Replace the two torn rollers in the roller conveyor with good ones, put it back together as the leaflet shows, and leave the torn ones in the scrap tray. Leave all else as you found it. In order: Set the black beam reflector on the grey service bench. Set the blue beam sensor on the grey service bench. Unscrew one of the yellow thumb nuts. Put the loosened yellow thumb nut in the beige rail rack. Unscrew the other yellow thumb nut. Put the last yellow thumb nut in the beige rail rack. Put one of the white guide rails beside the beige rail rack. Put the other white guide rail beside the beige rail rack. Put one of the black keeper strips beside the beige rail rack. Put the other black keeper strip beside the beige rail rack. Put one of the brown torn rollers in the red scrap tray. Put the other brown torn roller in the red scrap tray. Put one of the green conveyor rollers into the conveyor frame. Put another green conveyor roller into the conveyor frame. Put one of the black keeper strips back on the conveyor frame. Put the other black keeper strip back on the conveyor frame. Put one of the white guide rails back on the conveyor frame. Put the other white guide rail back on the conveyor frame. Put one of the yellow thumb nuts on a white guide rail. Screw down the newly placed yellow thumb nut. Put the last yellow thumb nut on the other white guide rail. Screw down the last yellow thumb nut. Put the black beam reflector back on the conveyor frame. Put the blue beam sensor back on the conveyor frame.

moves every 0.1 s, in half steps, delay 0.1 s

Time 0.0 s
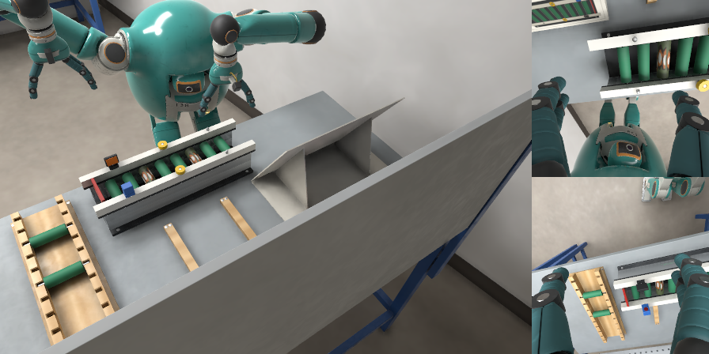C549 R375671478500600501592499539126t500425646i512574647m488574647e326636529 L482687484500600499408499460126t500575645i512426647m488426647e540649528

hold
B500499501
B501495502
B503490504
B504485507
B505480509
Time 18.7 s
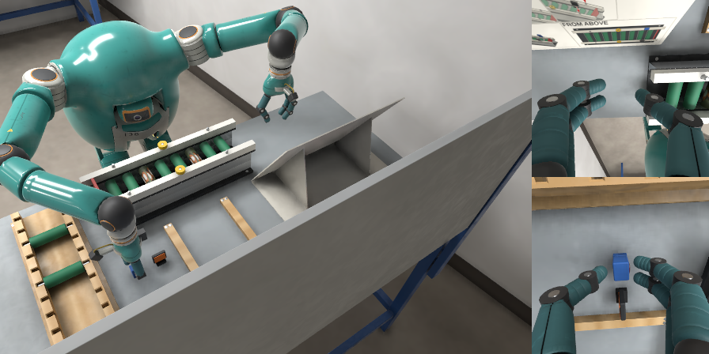C549 R429732383497600504445495583032t500475645i512524646m488524646e363675412 L516696487500600500410500456036t500527646i512474647m488474647e528661557

R456400514499500498500 L404506482500590500500
R436410522 L404510482501594502500
R419422528497500499500 L403508480499594503500e494504443
R407436532497500499500e404466516 L403508480499592503500e490502438
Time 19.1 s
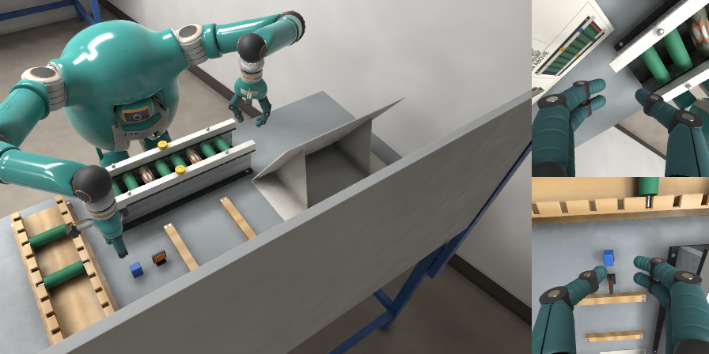C549 R420712386498600503444496583032t500475645i512524646m488524646e353666413 L496698483501600500402501521036t500527646i512474647m488474647e528661547

R397452534497500499500 L402508483501594502500e484502427
R397462534 L402508483501594502500e479506420
R409476531500500500500 L403510480501594502500e475506420
R428486525499500498500 L405508480501594502500e466500419
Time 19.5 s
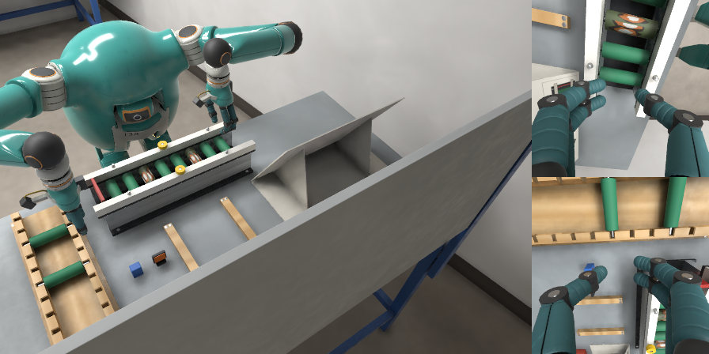C549 R398700393499600500444499583032t500475645i512524646m488524646e331660418 L475700479500600500441500580036t500527646i512474647m488474647e524661531

R460494513 L404508482499594503500e457488424
L404510482499592503500e453494424
L406508482500592500500e446504418
R502502499 L408510481500590500500e440512418
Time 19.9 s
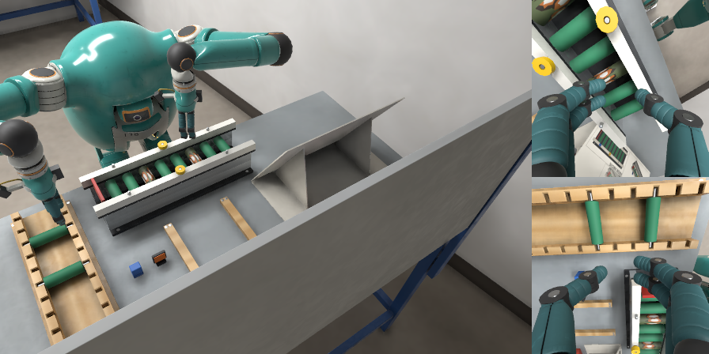C549 R389698396501600500444501583032t500475645i512524646m488524646e321660422 L453702475500600500508500600036t500527646i512474647m488474647e515660514

L419508483499578503500e447510437
L438506489499560503500
L466502495501534502500
hold
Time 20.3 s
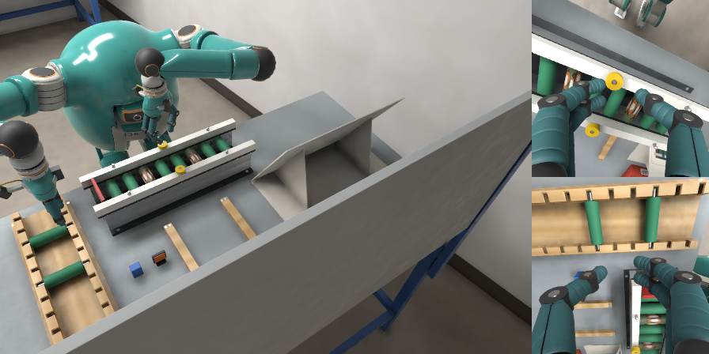C549 R389698396500600500444500583032t500475645i512524646m488524646e321660422 L436704472500600500562500578036t500527646i512474647m488474647e503662499

L500500500500502500500
hold
L500502500
L502512495500508500500
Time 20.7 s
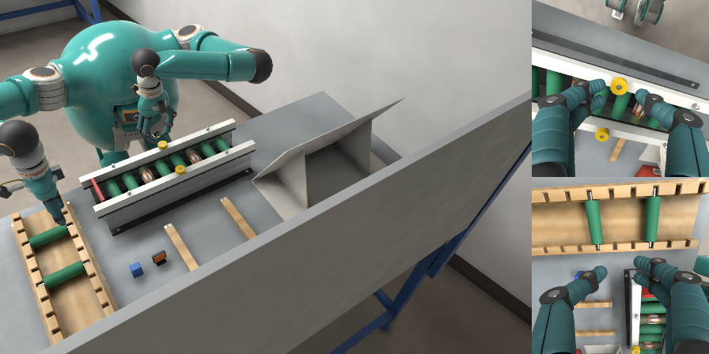C549 R389698396500600500444500583032t500475645i512524646m488524646e321660422 L434703471500600500566500575036t500527646i512474647m488474647e502662498

L507524491500516500500
L506534493500512500500
L502536499t500495500i500504500m500504500
L500526500t500492500i500508500m500508500
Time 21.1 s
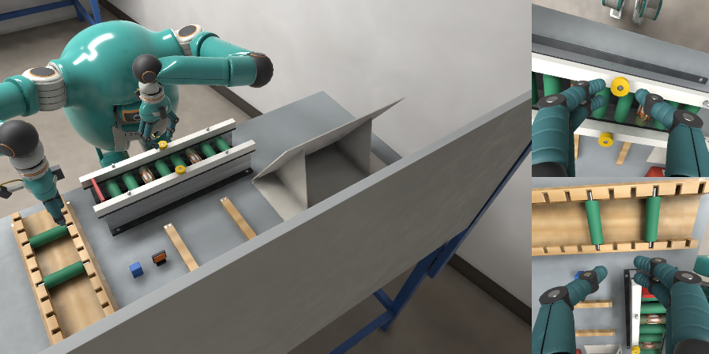C549 R389698396500600500444500583032t500475645i512524646m488524646e321660422 L435708470500600500572500570036t500527646i512474647m488474647e503666497

L500514500t500494498i500505499m500505499
L500506500t500497500i500503500m500503500
Lt500500501i500505500m500505500
Lt500501500
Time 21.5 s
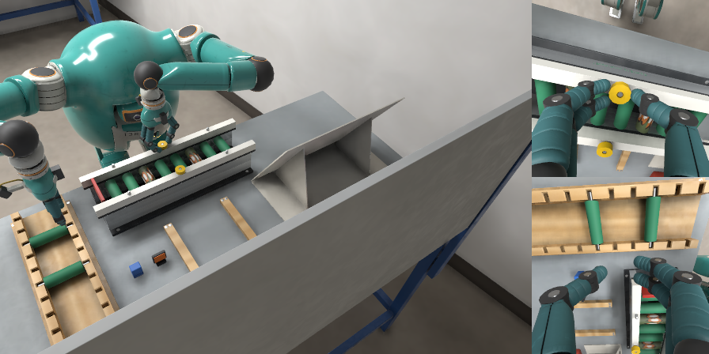C549 R389698396500600500444500583032t500475645i512524646m488524646e321660422 L435712470500600500572500570024t500521645i512480646m488480646e503669497

Lt500498499i500501499m500501499
Lt500489496i500505498m500505498
Lt500481493i500511496m500511496
L500500500500492500500t500475489i500517493m500517493
L499500498500452500500t500471485i500521490m500522490
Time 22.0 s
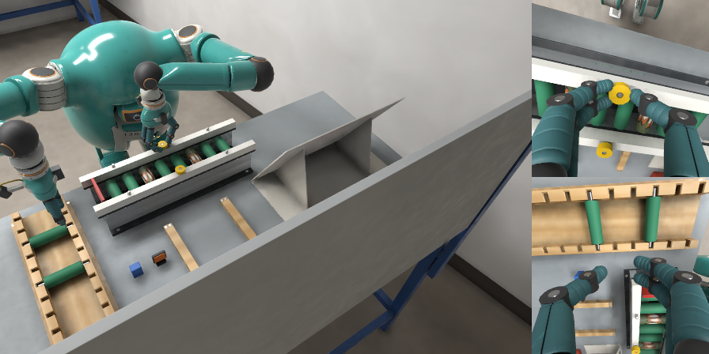C549 R389698396500600500444500583032t500475645i512524646m488524646e321660422 L435712470500600500572499570019t500519645i512484646m488483646e503669497

L499500498500406500500t500471484i500522490m500522490e501476508
L499498498499384498500t500470484i500523490m500523490
L499498498499382498500
Re500502500 L499498498499382498500e500470511
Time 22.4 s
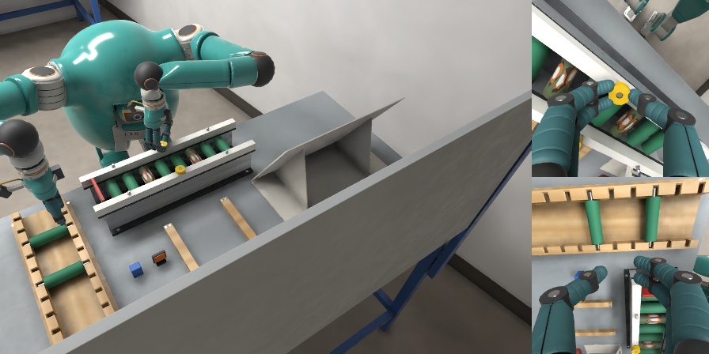C549 R389698396500600500444500583032t500475645i512524646m488524646e321659422 L435712470500600500521499598016t500518644i512485645m488485645e503665498

L499498498499380498500
L501498497499380498500
L501498497499380498500e499466513
L501498497499380498500
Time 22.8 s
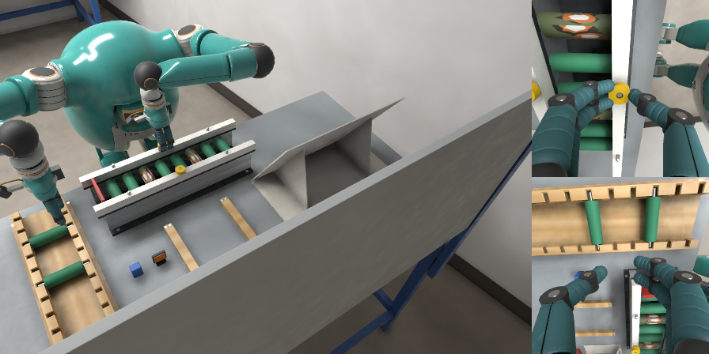C549 R389698396500600500444500583032t500475645i512524646m488524646e321659422 L435712470500600501437500578016t500518644i512485645m488485645e503659500

L501498497499380498500
L501498497499380498500
L502500499499382498500e495464515
L504500499499382498500
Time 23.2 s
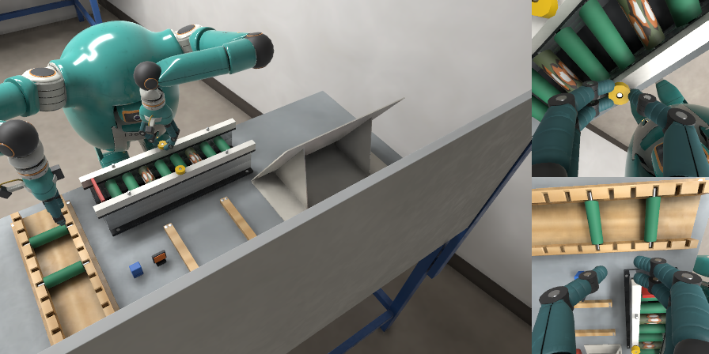C549 R389698396500600500444500583032t500475645i512524646m488524646e321660422 L435712470500600500400500499016t500518644i512485645m488485646e502653503

L504500499499380498500
L504500499499380498500
L502498499499380498500e488464515
L503498501499380498500
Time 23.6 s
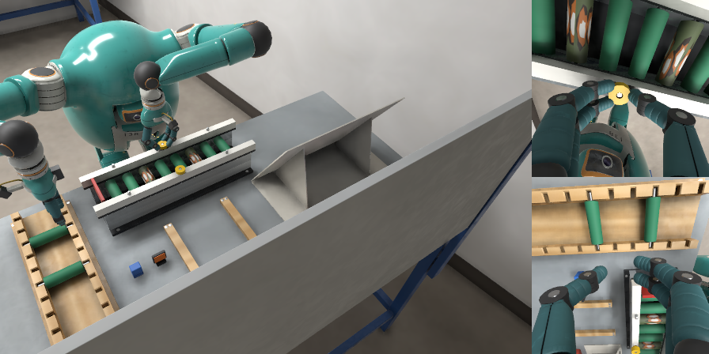C549 R389698396500600500444500583032t500475645i512524646m488524646e321659422 L435712470500600500438500421016t500518644i512485645m488485646e500646505

L503500501500382500500
L503500501502382499500e484464514
L503500501502382499500
L501500502499380498500
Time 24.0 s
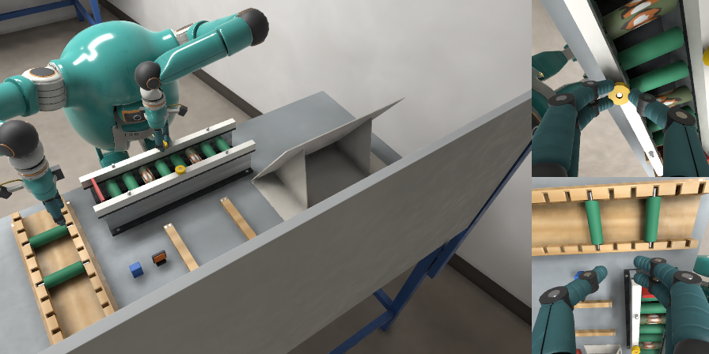C549 R389698396500600500444500583032t500475645i512524646m488524646e321659422 L435712470500600500534500406016t500518644i512485646m488485646e496636509

L501500502499380498500t500478490i500517493m500517493
L501500502501382497500t500492497i500506498m500506498e472460517
L500500500502390499500t500501500i500499500m500499500
L500500500500432500500t500502500i500498500m500498500
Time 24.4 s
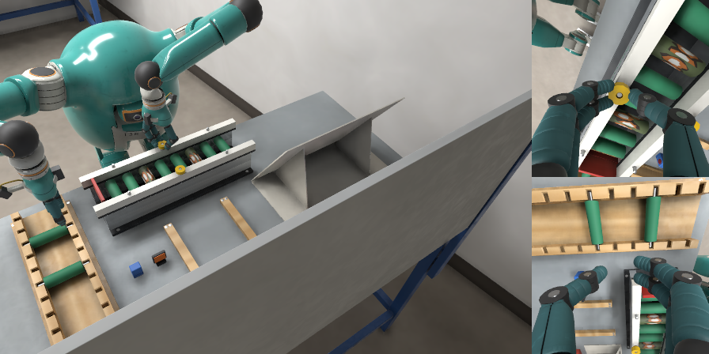C549 R389698396500600500444500583032t500475645i512524646m488524646e321659422 L435712470500600500590500457017t500518645i512485646m488484646e492630512

L500500500500484500500t500502500i500497500m500497500
L500500500500546500500t500503500i500496500m500496500e524532485
L500500500500594500500
L502500499501614502500t500502500
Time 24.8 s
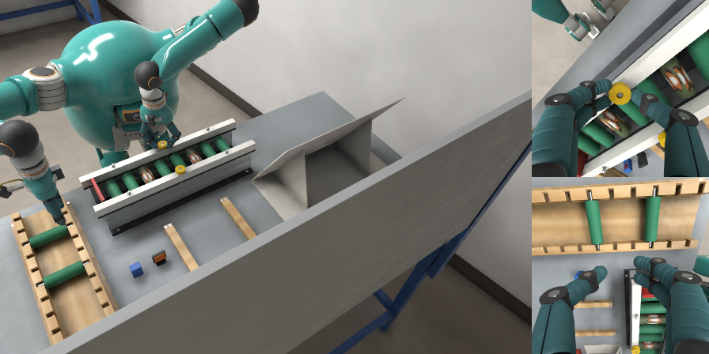C549 R389698396500600500444500583032t500475645i512524646m488524646e321659422 L435712470500600500593500462025t500522645i512481646m488480646e494633510

L500500500501620502500i500498500m500498500
L500500500499620503500i500497500m500498500e517534487
L500502500498618501500t500501500m500498500
L500500500500618500500m500498500
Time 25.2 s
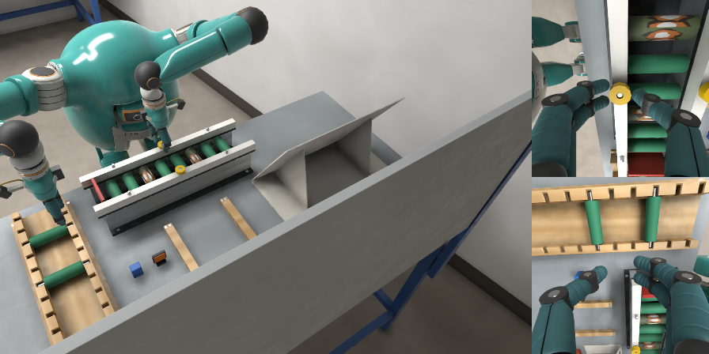C549 R389698396500600500444500583032t500475645i512524646m488524646e321659422 L435712470500600500528500404029t500524645i512478646m488478646e499641507

R500500500 L498500501501618502500
L500500500501618502500i500499501e510530488
L500502500500618500500
L499500498498618501500
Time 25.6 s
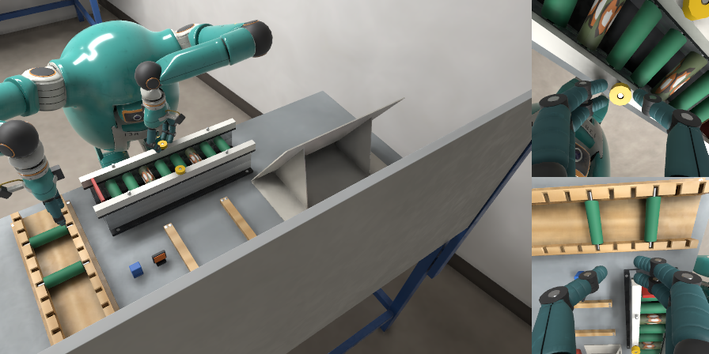C549 R389698396500600500444500583032t500475645i512524646m488524646e321659422 L435712470500600500443500418031t500524645i512476646m488476646e501648504

L500502500501618502500e507530489
L500500500501618502500
L500500500501618502500
L500500500500616500500e502516493
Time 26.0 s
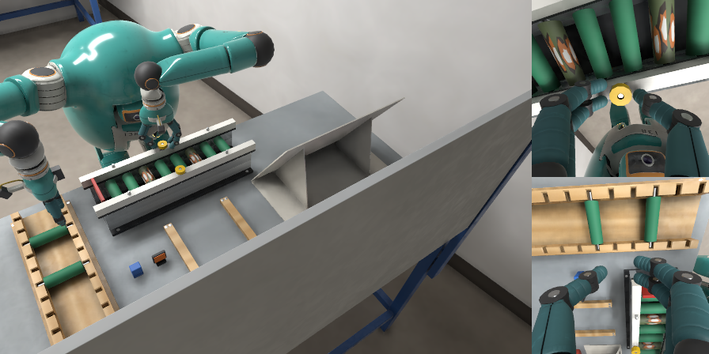C549 R389698396500600500444500583032t500475645i512524646m488524646e321659422 L435712470500600500402500483031t500524645i512476647m488476646e502653503

L498500501500614500500
L498500501501616502500e502518493
L500502500501618502500
L502500499499618503500
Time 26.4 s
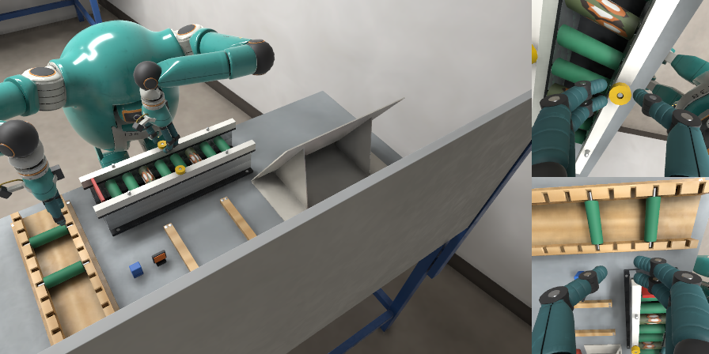C549 R389698396500600500444500583032t500475645i512524646m488524646e321659422 L435712470500600500424500565031t500524645i512476647m488476646e503658501

L500500500501618502500t500498501i500504500m500502501e504526492
L500500500500618500500t500496501i500506500m500504501
L498500501500618500500t500496500m500504500
L500500500501618502500t500494500i500506500m500506500e502526493
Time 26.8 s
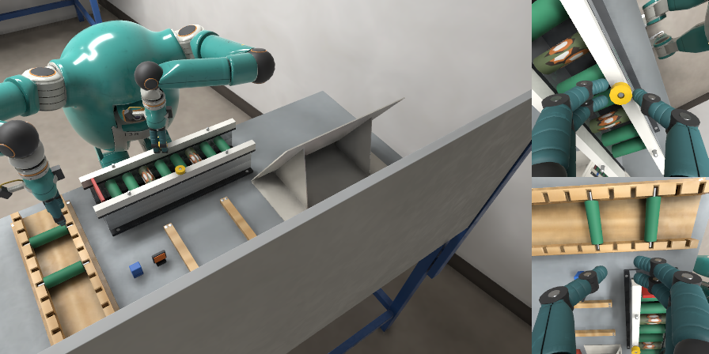C549 R389698396500600500444500583032t500475645i512524646m488524646e321659422 L435712470500600500514500599026t500522646i512480647m488478647e503666498

L500500500501612502500t500497499i500502499m500502499
L499500498498572501500t500487495i500509497m500509497
L499502498500528500500t500477489i500517492m500516493
Lt500469483i500523489m500522490
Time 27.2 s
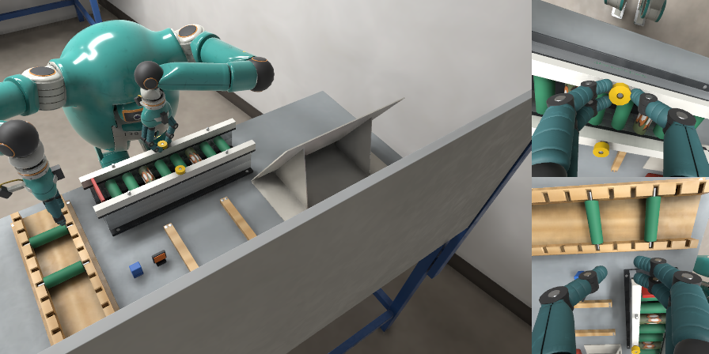C549 R389698396500600500444500583032t500475645i512524646m488524646e321659422 L435712470500600500572500570018t500519645i512484646m488484646e503669497

hold
L499498498500494500500t500471485i500521491m500520492
L499498498499454498500t500474487i500519493m500518493
L499498498499408498500t500476488i500517493m500516493
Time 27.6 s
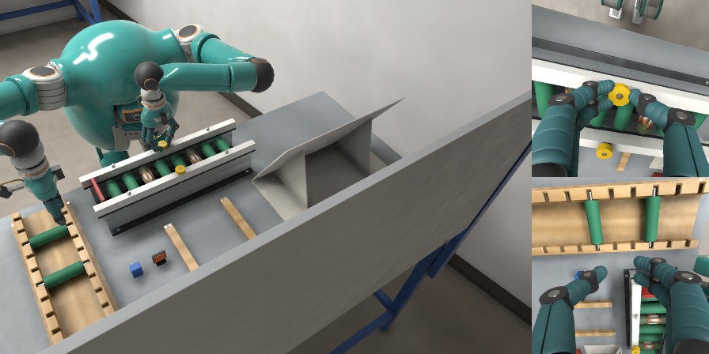C549 R389698396500600500444500583032t500475645i512524646m488524646e321659422 L435712470500600501572500570016t500518644i512485645m488485645e503669497

L499498498500384500500t500477489i500516494m500515494e502470510
L501498497500378500500t500478490i500515494m500514494
L501498497499380498500
L501498497499380498500t500479491i500514495m500514495e500466513
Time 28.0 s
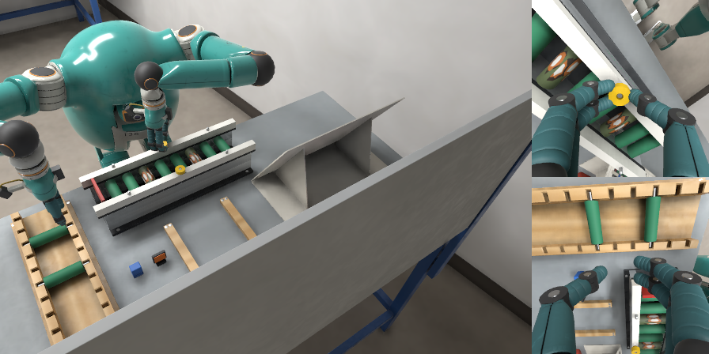C549 R389698396500600500444500583032t500475645i512524646m488524646e321659422 L435712470500600500502500600016t500518644i512485646m488485645e503664499

L501498497499380498500m500513495
L502498499499380498500t500479491
L502500499500378500500
L502500499500380500500e497466514
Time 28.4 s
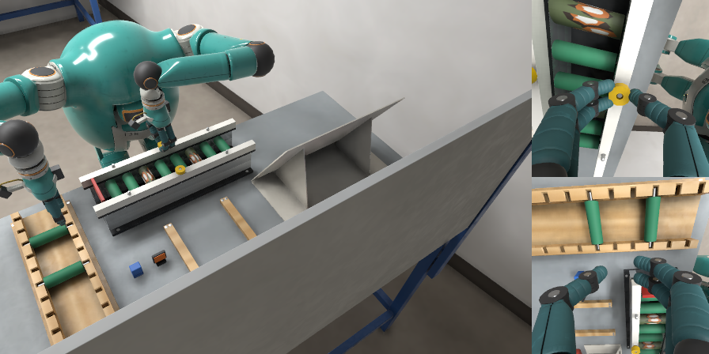C549 R389698396500600500444500583032t500475645i512524646m488524646e321659422 L435712470500600500423500564016t500518645i512485646m488485645e503658501

L502498499499380498500
L502498499501380497500
L502500499500380500500
L503500501500380500500e493466515
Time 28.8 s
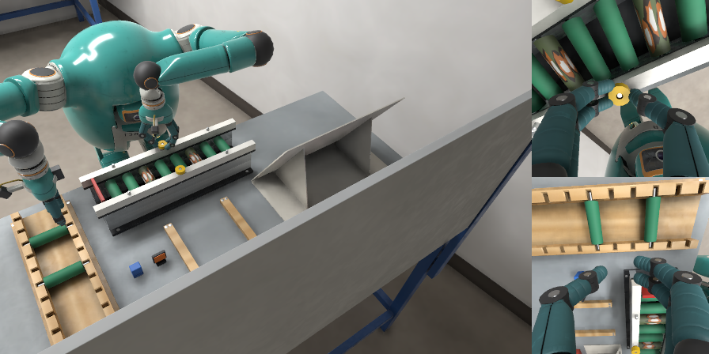C549 R389698396500600500444500583032t500475645i512524646m488524646e321659422 L435712470500600500402500479016t500518645i512485646m488485645e502651503

L503500501500382500500
L503500501501382497500
L503500501501382497500e485464512
L501500502499380498500
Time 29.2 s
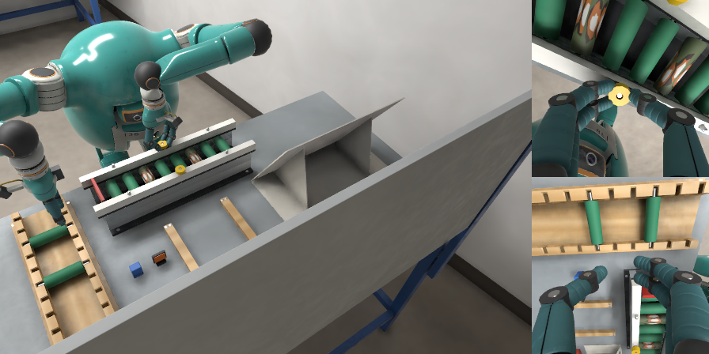C549 R389698396500600500444500583032t500475645i512524646m488524646e321660422 L435712470500600500455500411016t500518645i512485646m488485645e500645506

L501500502500380500500
L500500500500382500500
L500500500501382497500e480462516
L500500500499382498500t500484494i500511496m500511496
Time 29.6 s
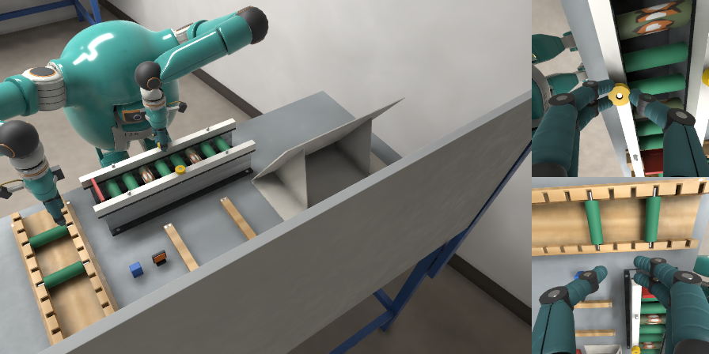C549 R389698396500600500444500583032t500475645i512524646m488524646e321659422 L435712470500600500542500409016t500518645i512485646m488484645e497637509

L500500500499382498500t500494498i500504499m500504499
L500500500500388500500t500501500i500499500m500499500
L500500500500426500500t500502500i500498500m500498500e483474511
L500500500500478500500t500503500i500497500m500497500
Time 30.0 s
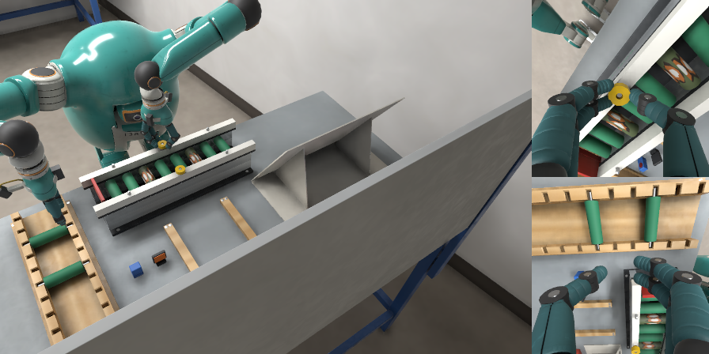C549 R389698396500600500444500583032t500475645i512524646m488524646e321659422 L435712470500600500597500475019t500519645i512484646m488483646e492630512

L499500498500540500500t500504500i500496500m500496500e520530486
L499500498500592500500
L502500499501614502500
L500500500501618502500i500497500m500498500
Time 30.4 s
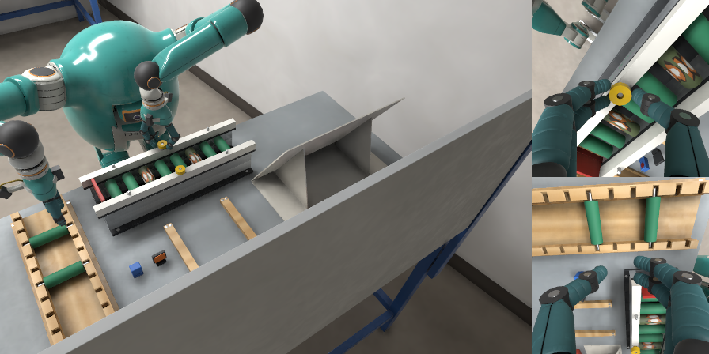C549 R389698396500600500444500583032t500475645i512524646m488524646e321659422 L435712470500600500589500454027t500523645i512480646m488479646e495634510

L500502500498618501500t500501500i500497500m500498500
L500500500498618501500e513528489
L500500500501618502500
L500500500501618502500i500499500
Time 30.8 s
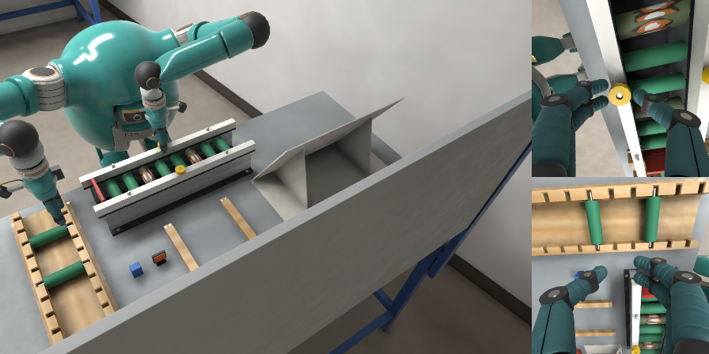C549 R389698396500600500444500583032t500475645i512524646m488524646e321659422 L435712470500600500520500402030t500524645i512477646m488477646e499642507

L500502500500618500500m500499500e510532488
L500500500500618500500
L498500501500618500500
L498500501501618502500e507528489
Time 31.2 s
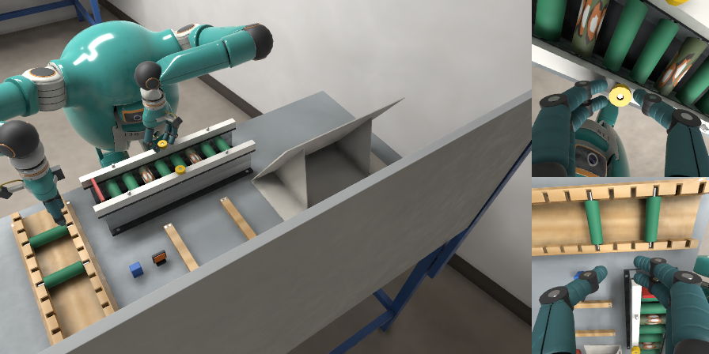C549 R389698396500600500444500583032t500475645i512524646m488524646e321660422 L435712470500600500427500431031t500525645i512476646m488476646e502651503

L500502500501618502500
L500500500500618500500e503522490
L500500500500616500500e502516493
L500500500501616502500e505516496
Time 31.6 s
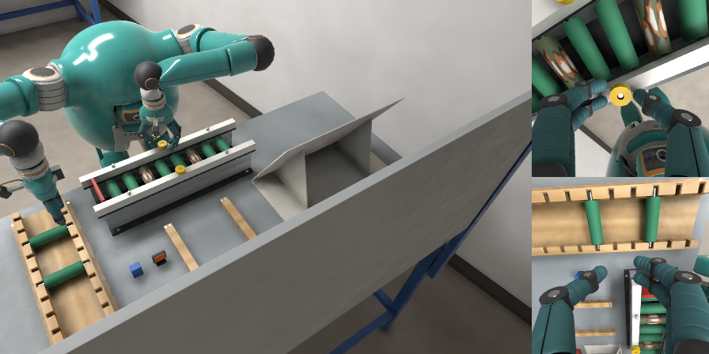C549 R389698396500600500444500583032t500475645i512524646m488524646e321659422 L435712470500600500400500502031t500525645i512476646m488476646e503655502

L500502500501616502500
L500500500501616502500
L500500500501618502500e500528489
L500500500501618502500t500498500i500502500m500501500
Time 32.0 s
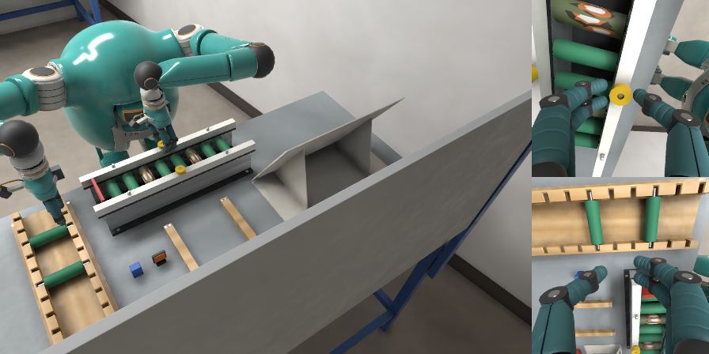C549 R389698396500600500444500583032t500475645i512524646m488524646e321659422 L435712470500600500438500579031t500525645i512476646m488476646e503660500

L500500500498618501500t500496500i500505500m500504500
L500500500498618501500t500496500e499524492
L500500500500618500500t500496500i500505500
L500500500501616502500t500498500i500505500m500504500
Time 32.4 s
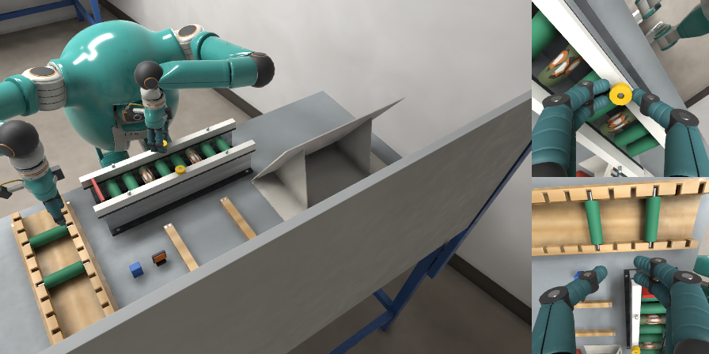C549 R389698396500600500444500583032t500475645i512524646m488524646e321659422 L435712470500600500522500597025t500522645i512480646m488479646e503666498

L499500498501578502500t500501500
L499500498500532500500i500501500m500504501e500498500
Lt500496499i500502499m500501500
Lt500487496i500507497m500505498
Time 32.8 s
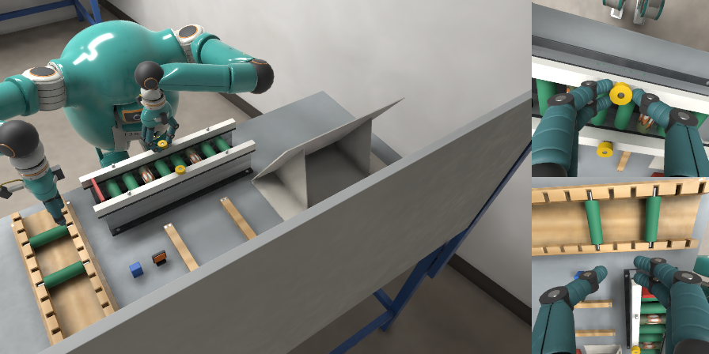C549 R389698396500600500444500583032t500475645i512524646m488524646e321659422 L435712470500600500572500569023t500523646i512483647m488483646e503670497

L501502502500496500500t500486495i500509497m500506497
L500500500500458500500t500487495i500510496m500506497
L499500498500412500500t500486495i500512496m500507497
L499500498499388498500
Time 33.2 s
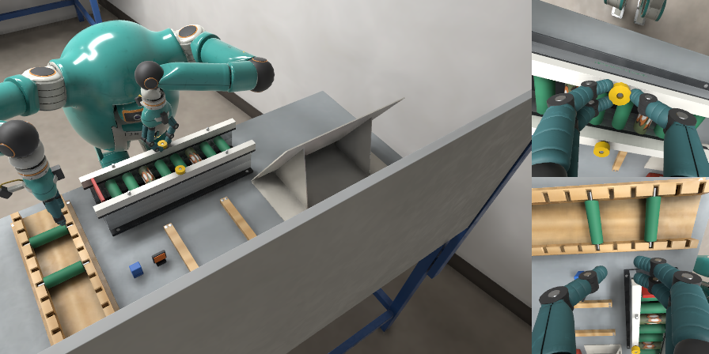C549 R389698396500600500444500583032t500475645i512524646m488524646e321659422 L435712470500600500555500583018t500519645i512483646m488485645e503668498

L500500500501382497500t500484493i500513495m500508497e501472508
L499500498500382500500t500482492i500515494m500510496
L499498498500382500500t500480491i500516494m500511496
L499500498499380498500e497468510
